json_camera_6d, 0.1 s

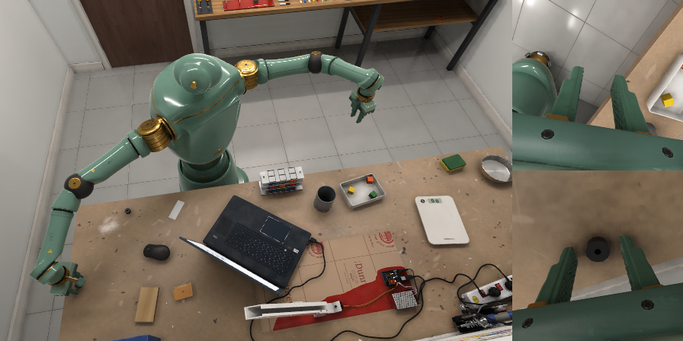R -683 435 1206, 0 53 85, -1 85 -53, 46. L 440 -235 1390, 0 53 85, 45 76 -47, 31. Base. Camera 2036, 0 -53 -85
{"right": {"position": [-0.683, 0.435, 1.206], "rotation": [1.000, 0.010, -0.005, -0.011, 0.850, -0.527], "gripper": 0.046}, "left": {"position": [0.440, -0.235, 1.390], "rotation": [0.893, -0.380, 0.239, 0.449, 0.760, -0.470], "gripper": 0.031}, "base": [0.000, 0.000, 0.000]}

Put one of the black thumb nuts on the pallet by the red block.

{"right": {"position": [-0.684, 0.437, 1.208], "rotation": [1.000, 0.010, -0.005, -0.011, 0.849, -0.528], "gripper": 0.046}, "left": {"position": [0.440, -0.235, 1.391], "rotation": [0.893, -0.380, 0.239, 0.449, 0.760, -0.470], "gripper": 0.031}, "base": [0.000, 0.000, 0.000]}
